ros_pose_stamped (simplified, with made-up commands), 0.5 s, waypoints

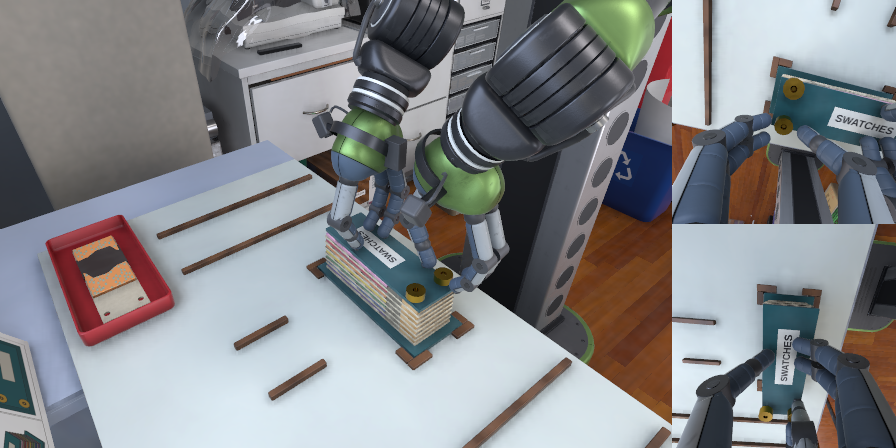R 463 118 100, 0 0 -100, -98 -18 0, 20, tips 0 -19 146, 12 18 147, -12 18 146. L 433 219 98, -1 2 -100, 14 -99 -2, 28, tips 0 23 146, 12 -22 146, -12 -22 147. Base. Camera 748 465 446, -46 -66 -60, -81 59 -3
right_pose: {position: {x: 0.4629, y: 0.1176, z: 0.1001}, orientation: {x: -0.768, y: 0.641, z: -0.001, w: 0.001}}
right_gripper: {position: 0.0198}
right_thumb: {thumb_x: 0.0000, thumb_y: -0.0190, thumb_z: 0.1458}
right_index: {index_x: 0.0115, index_y: 0.0177, index_z: 0.1467}
right_middle: {middle_x: -0.0115, middle_y: 0.0180, middle_z: 0.1461}
left_pose: {position: {x: 0.4335, y: 0.2193, z: 0.0983}, orientation: {x: -0.997, y: -0.072, z: 0.004, w: 0.009}}
left_gripper: {position: 0.0281}
left_thumb: {thumb_x: 0.0000, thumb_y: 0.0232, thumb_z: 0.1457}
left_index: {index_x: 0.0115, index_y: -0.0219, index_z: 0.1464}
left_middle: {middle_x: -0.0115, middle_y: -0.0221, middle_z: 0.1468}
base: {forward: 0.0000, left: 0.0000, turn_left: 0.000}

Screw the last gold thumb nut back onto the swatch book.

right_pose: {position: {x: 0.4631, y: 0.1177, z: 0.1000}, orientation: {x: -0.768, y: 0.641, z: -0.001, w: 0.001}}
right_gripper: {position: 0.0209}
right_thumb: {thumb_x: 0.0000, thumb_y: -0.0195, thumb_z: 0.1458}
right_index: {index_x: 0.0115, index_y: 0.0181, index_z: 0.1471}
right_middle: {middle_x: -0.0115, middle_y: 0.0184, middle_z: 0.1462}
left_pose: {position: {x: 0.4359, y: 0.2155, z: 0.0979}, orientation: {x: -0.933, y: -0.360, z: 0.006, w: 0.007}}
left_gripper: {position: 0.0277}
left_thumb: {thumb_x: 0.0000, thumb_y: 0.0236, thumb_z: 0.1461}
left_index: {index_x: 0.0115, index_y: -0.0221, index_z: 0.1464}
left_middle: {middle_x: -0.0115, middle_y: -0.0218, middle_z: 0.1470}
base: {forward: -0.0001, left: 0.0000, turn_left: 0.000}
